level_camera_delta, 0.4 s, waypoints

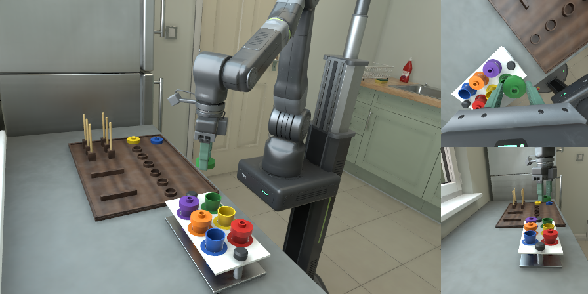R -5 350 741, -1 100 0, 11 0 99, 47. Base. Camera 523, 4 39 92, 100 -9 0

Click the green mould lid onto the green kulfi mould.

R529516464500510499490 B500500500
